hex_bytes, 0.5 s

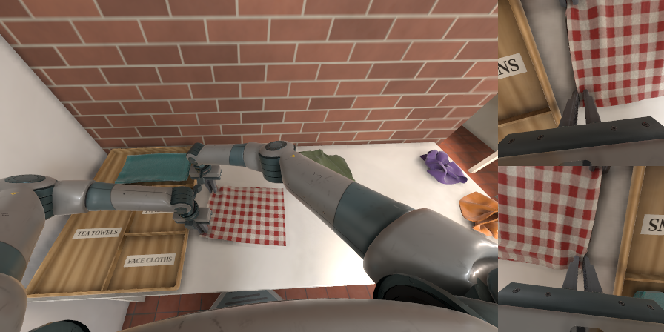R -177 766 474, 7 100 0, -100 7 5, 12. L -194 767 276, 7 100 0, 100 -7 -6, 14. Base. Head -7 51. Camera 1581, 0 77 63, 100 0 0

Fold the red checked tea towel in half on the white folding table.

8017F57FE7F58027FCF07800807806800800800EF6800800800800800
